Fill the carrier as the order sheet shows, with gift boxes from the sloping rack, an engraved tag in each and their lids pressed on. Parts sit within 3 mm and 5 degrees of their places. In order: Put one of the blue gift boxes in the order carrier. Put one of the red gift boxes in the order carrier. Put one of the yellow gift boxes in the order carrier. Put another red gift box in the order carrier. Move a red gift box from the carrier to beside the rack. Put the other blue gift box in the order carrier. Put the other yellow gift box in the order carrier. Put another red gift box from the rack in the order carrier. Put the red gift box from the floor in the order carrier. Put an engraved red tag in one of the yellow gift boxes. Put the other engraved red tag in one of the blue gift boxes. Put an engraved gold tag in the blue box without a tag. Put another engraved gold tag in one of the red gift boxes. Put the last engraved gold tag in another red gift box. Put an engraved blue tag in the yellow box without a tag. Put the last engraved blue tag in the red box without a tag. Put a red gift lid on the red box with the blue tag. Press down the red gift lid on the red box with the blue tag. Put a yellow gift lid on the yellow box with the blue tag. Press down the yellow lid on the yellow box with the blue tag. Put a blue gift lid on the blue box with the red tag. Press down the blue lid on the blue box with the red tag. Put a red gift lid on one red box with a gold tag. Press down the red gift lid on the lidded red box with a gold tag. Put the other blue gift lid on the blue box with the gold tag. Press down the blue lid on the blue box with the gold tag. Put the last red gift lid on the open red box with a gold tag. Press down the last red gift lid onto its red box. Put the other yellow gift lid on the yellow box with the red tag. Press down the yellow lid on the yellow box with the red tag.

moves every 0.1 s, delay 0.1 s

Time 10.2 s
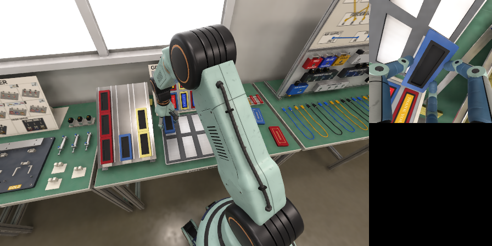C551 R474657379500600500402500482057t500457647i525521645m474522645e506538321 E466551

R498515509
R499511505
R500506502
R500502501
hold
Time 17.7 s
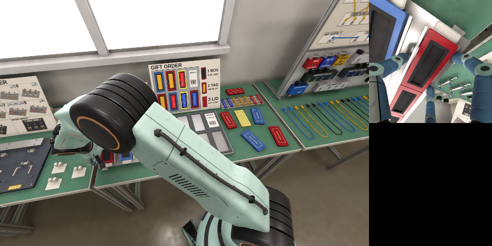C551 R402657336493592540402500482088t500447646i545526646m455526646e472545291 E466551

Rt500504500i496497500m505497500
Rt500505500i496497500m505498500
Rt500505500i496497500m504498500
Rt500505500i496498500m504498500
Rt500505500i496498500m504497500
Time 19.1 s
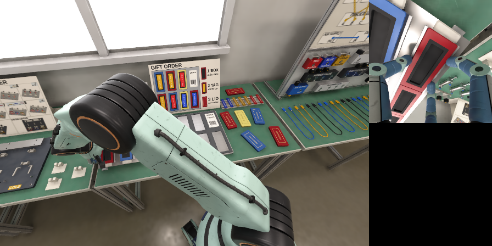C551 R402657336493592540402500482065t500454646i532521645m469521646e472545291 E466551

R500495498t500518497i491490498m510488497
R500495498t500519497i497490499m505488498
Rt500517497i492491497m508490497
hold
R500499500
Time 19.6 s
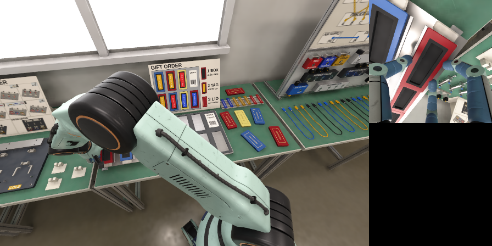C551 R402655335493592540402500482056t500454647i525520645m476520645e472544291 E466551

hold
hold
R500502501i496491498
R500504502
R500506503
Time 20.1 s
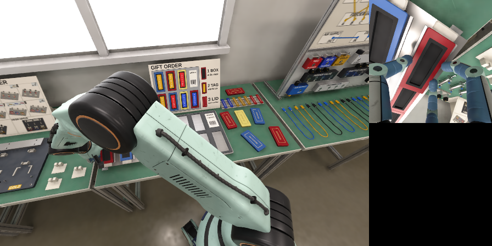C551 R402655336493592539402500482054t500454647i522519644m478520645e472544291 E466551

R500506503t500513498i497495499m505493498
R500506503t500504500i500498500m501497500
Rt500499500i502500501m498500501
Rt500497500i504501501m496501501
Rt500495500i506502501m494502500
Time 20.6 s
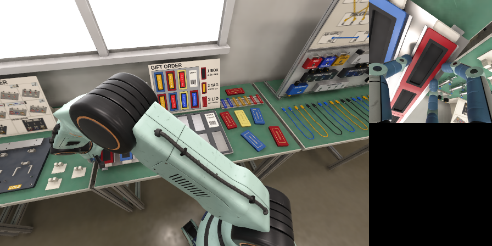C551 R402657336493592539402500482056t500453647i522520644m478521645e472545291 E466551

Rt500487500i522509502m477509501
Rt500490500i526510501m474510500
Rt500497500i520505501m483504501
Rt500505500i507500500m494499500
hold
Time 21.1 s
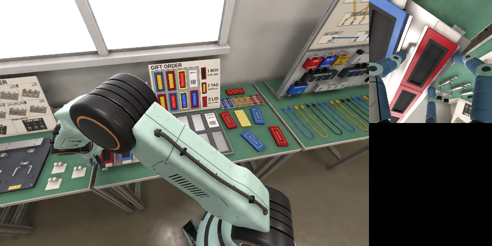C551 R402657336493592540402500482095t500443647i547529646m454529646e472545291 E466551

hold
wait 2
R500501500
R501502500
hold
R501501500500500500500
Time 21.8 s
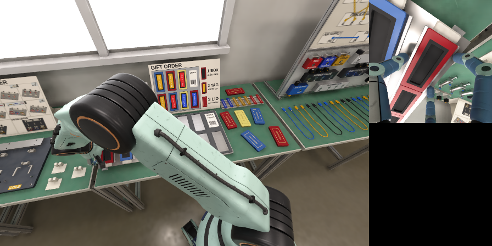C551 R403657336493591540402500482091t500447647i547527646m453527646e472545291 E466551

hold
hold
R499501501
R499502501t500506500i495496501m506496501
Rt500502500i497498501m503498501
Rt500506499i491495500m509495500
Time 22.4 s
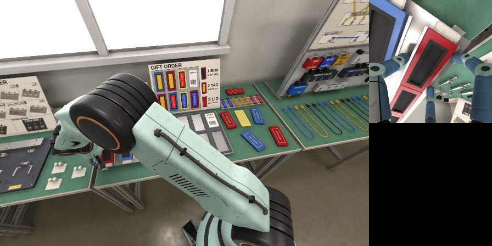C551 R402657336492591540402500482087t500450647i545526646m455526647e472545291 E466551

Rt500511498i485491498m515492498
Rt500515497i480489496m519489496
Rt500514498i484491497m516491497
Rt500516498i489491498m511490498
Rt500512499i500493500m501492500
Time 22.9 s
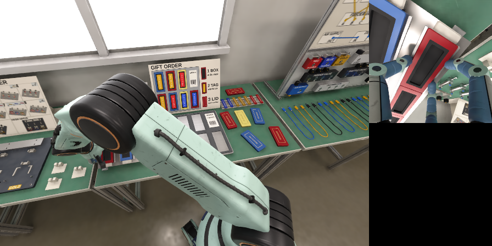C551 R402657336493591540402500482060t500455646i528521645m472521645e472545291 E466551

Rt500509499i506494501m494494501
Rt500507499i507496501m493496501
Rt500506500i507497501m493497501
Rt500505500i506498501m494498501
Rt500505500i505499501m495499501
Rt500504500i505499501m495499501
hold
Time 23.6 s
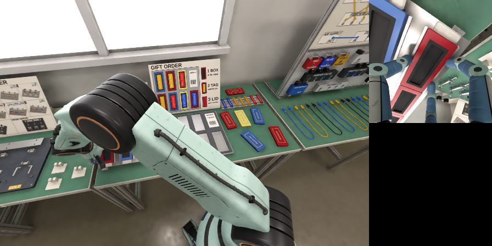C551 R402657336493591540402500482067t500454647i533522646m467521646e472545291 E466551

Ri504499500m496499500
R499500500t500503499
R499497499
R500495498t500506499i501497500m499497500
R501494498t500509499i496494500m504494500
Rt500512498i492492498m507492498
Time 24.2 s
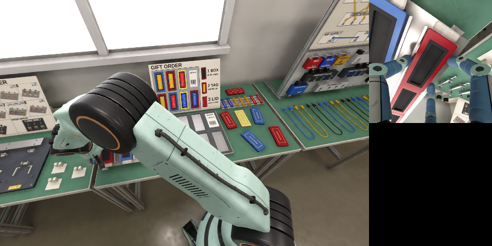C551 R402656336493592540402500482071t500454647i536522646m464522646e472544291 E466551

R500498500t500510499i493492499m506492499
Rt500509499i497494499m503494499
Rt500507499i501496500m500496500
R500499500t500506499i502498500m498498500
R500496498t500505499i502499500
R500491496i502499500m498498500
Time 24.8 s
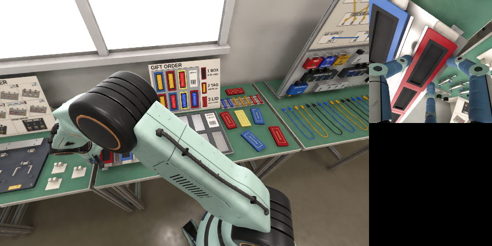C551 R403655336493592540402500482068t500454647i535521646m465521646e472544291 E466551

R501485493i501498500m499497500
R503481491t500507500i499496500m501496500
R509481493t500509499i498494499m502495499
R516484497498500499500t500508499
R525489503496500499500t500507499i500495500m501495500
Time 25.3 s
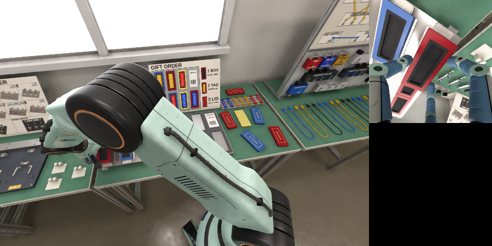C551 R404647332493591540402500482069t500455647i535522646m465521646e477538288 E466551

R534496509495500499500t500506499i501497500m499496500
R539499512495500499500t500505499m499497500
R541499512494500499500i501498500m499498500
R542498513494501499500
R542498513495501498500t500506500i500496500m500496500
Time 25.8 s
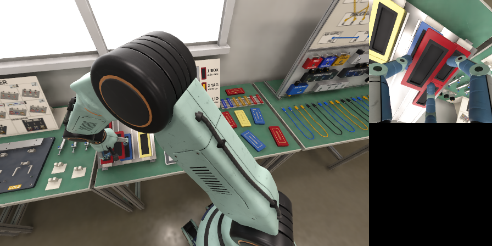C551 R423644336494595532402500481070t500454647i535521647m465521646e488529291 E466551

R542499512495500498500t500507499m501495499
R542499512494500498500
R543498512494500498500
R543498512494500499500t500506499m499497500
R542499512495500499500
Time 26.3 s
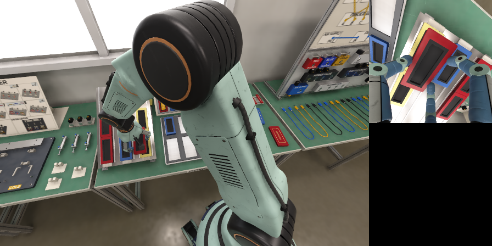C551 R446643343496598522402500482069t500454647i536521647m465521646e501522294 E466551

R541499513495500498500
R539501516494501498500
R538503519494501498500
R535506524495500498500
R532509529497500499500
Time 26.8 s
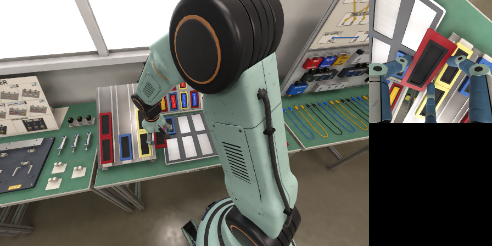C551 R468644350498599511402500482070t500454647i536521647m464521646e510520298 E466551

R527511532497500499500
R523512534497500499500
R521513535497500499500
R521513535498500499500
R520513534498500499500
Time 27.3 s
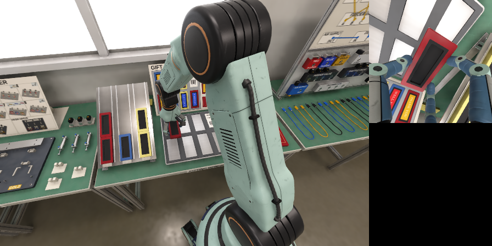C551 R483650368499600504402500482070t500454647i536521647m464521646e513526311 E466551

R520514532498500499500
R516516528498500499500
R511516522
R508516516
R506516512
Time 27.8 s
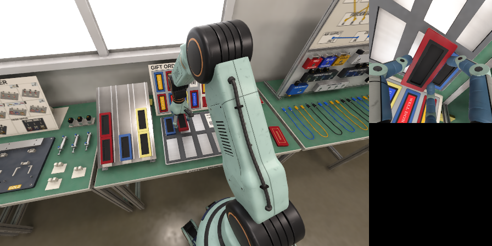C551 R492658383500600500402500482070t500454647i536521647m464521646e514536324 E466551

R503514509
R502511506
hold
hold
R500500500
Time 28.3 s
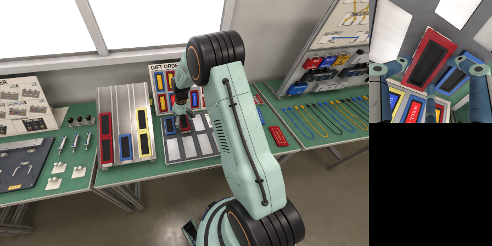C551 R494664388500600500402500482070t500454647i536521647m464521646e514541328 E466551

hold
R500501500
R501504500
R501507500
R501508500
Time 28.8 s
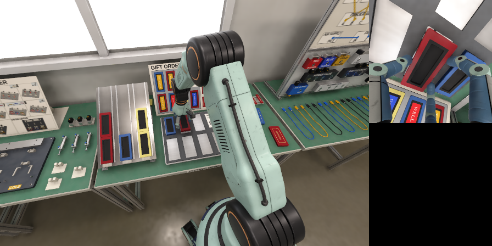C551 R494666388500600500402500482070t500454647i536521647m464521646e514542329 E466551

R501508500
R501507500
R500506500
hold
hold
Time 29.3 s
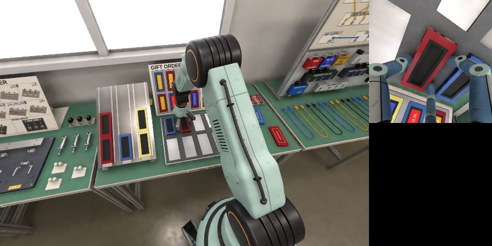C551 R495669388500600500402500482070t500454647i536521647m464521646e514544331 E466551

Rt500505500i500497500m500497500
Rt500502500i500499500m500499500
R500501500500500500500t500499500i501501500m499501500
Rt500497500i503502500m497502500
Rt500495500i505503500m495503500
Rt500488500i515508500m486507500
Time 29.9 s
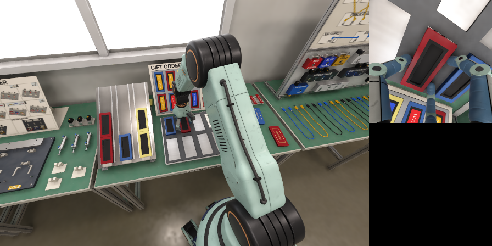C551 R495669388500600500402500482073t500452647i536522646m464522646e514544331 E466551

Rt500492500i516508500m484508500
Rt500497499i515508499m485507499
Rt500501500i510505499m490504499
R500501500t500501500
Ri497498500m502499500
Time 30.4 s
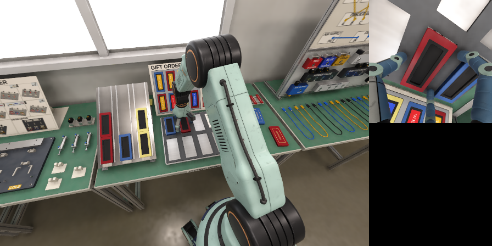C551 R495669388500600500402500482104t500444646i553531646m446531646e514544331 E466551

Rt500502500i496498501m504499501
Rt500508499i489494501m512494501
Rt500513499i484491500m517490500
Rt500513499i481489500m519489500
R500500500t500493500i502501500m497502500
R500496500t500488500i509505500m490506500
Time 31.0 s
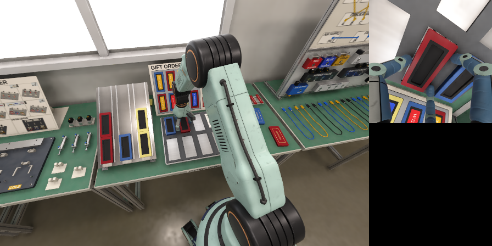C551 R495669388500600500402500482076t500455646i540523646m460523646e514544331 E466551

R500491500t500487500i513507500m487507500
R500482500t500496501i505503500m495503500
R499475498i501500500m499500500
R496475491501500500500t500502500m501499500
R492477484502500500500i499499500
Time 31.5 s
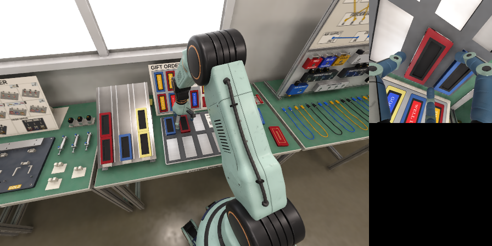C551 R495662387500600500402500482099t500443647i550529647m450529647e515540327 E466551

R487481473504500501500
R482485463505500501500
R480487458505500501500
R480487457505500501500
R480487458506500501500
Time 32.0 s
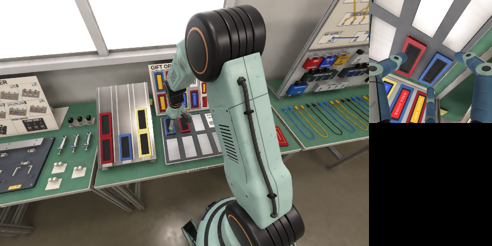C551 R487652372499600508402500482097t500444646i549528647m451528647e514527313 E466551

R479488458506500501500
R476488459505500502500
R472489462506500502500
R466492468507500501500
R461495472509500502500
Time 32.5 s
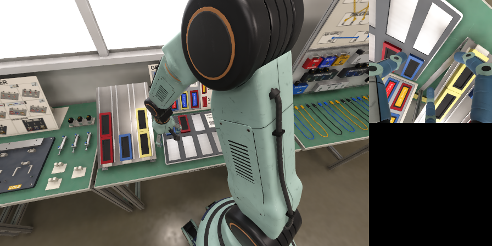C551 R474645350496598521402500482097t500444646i549528647m451528647e513517295 E466551

R457497478510500502500
R458498483509500502500
R463503490508500502500
R472509496506500502500
R482514502503500502500
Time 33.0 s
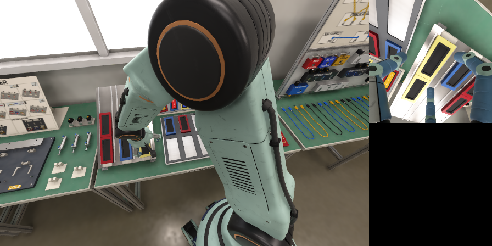C551 R452644340494593537402501482097t500444646i549528647m451528647e504519290 E466551

R490517506
R496515507
R499510505
R500505502
hold
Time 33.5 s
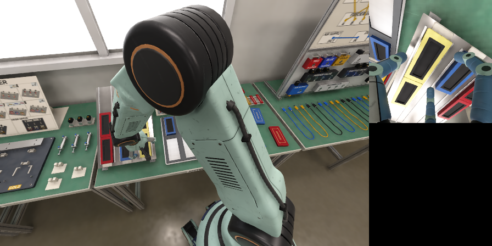C551 R447651341493592540402500482097t500444646i549528647m451528647e497524293 E466551

hold
hold
R500503502
R499506504
R499509505
R500511505
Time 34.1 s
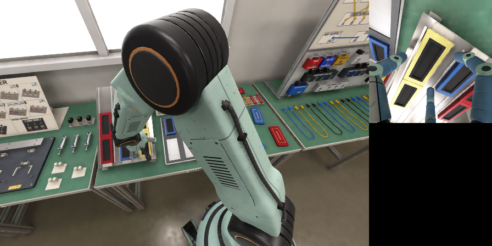C551 R447653343492592540402500482097t500444646i549528647m451528647e496525294 E466551

R500509504
R499506503
R499504502
hold
hold
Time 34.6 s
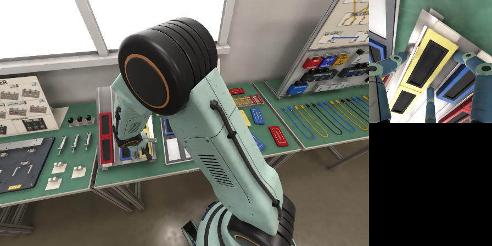C551 R446657345493592539402500482097t500444646i549528647m451528647e493528296 E466551

Rt500505500i495497500m505497500
Rt500511500i490494500m510494500
Ri490494500m510494500
Rt500509500i500501500m509495500
Rt500501500i496497500m504497500
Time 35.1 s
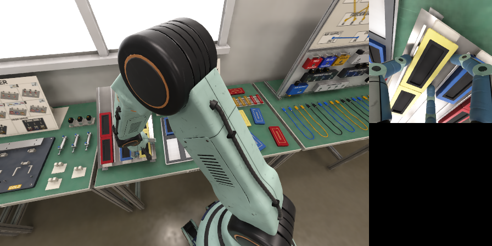C551 R446657345492592540402500482079t500453646i541525647m459525647e494528296 E466551

R501500500t500506499i489493498m509493498
Rt500510498i483489497m514489497
hold
Rt500517497i486487496m514486496
Rt500516497m511487496
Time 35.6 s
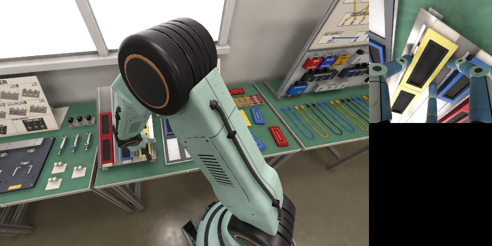C551 R446657345492592540402500482067t500454646i531524646m469524646e494528296 E466551

Rt500514498i493489498m507489498
Rt500510499i500495500m502490499
Rt500504500i509500502m493494501
Rt500501500i511501502m490496501
hold
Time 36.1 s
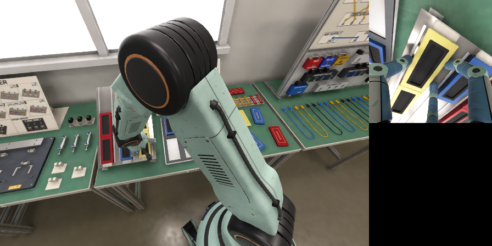C551 R446657345492592540402500481065t500455647i529522646m470525646e494528296 E466551

R501500500t500502500i506499501m496496500
R501499499t500506499i499496499m503494499
R501496499t500510498i492493498m509490498
R501494498t500515497i486489496m515488496
R500494497m513491497
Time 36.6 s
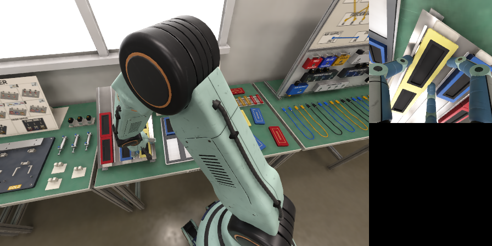C551 R446656344492592540402500482066t500455646i532522646m467522646e494527296 E466551

Rt500512498i495492499m505493499
R500499500t500509499i504495501m496496501
Rt500506499i508497501m491497501
Rt500505500i509497501m491497501
R500499500t500503500i507498501m493498501
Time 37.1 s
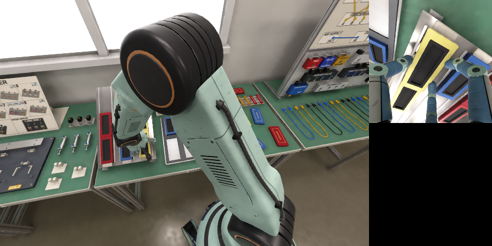C551 R446655344492592540402500482062t500455647i529520646m470522646e495526295 E466551

R501496498i504499500
R501491496t500506499i499498499m500498499
R502485493t500508499i495496499m505496499
R503481491t500510498i493495498m507495498
R509481493498500499500
